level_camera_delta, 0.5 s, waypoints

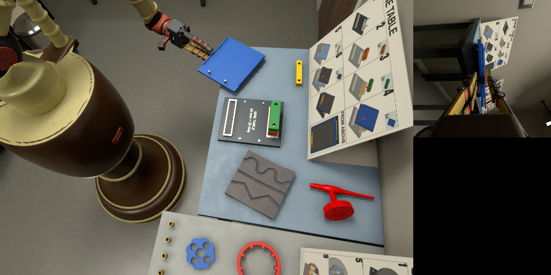R -94 770 690, 77 5 -63, 4 -100 -3, 27. Camera 793, -12 91 41, 99 13 0

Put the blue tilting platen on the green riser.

R527502478496500496500
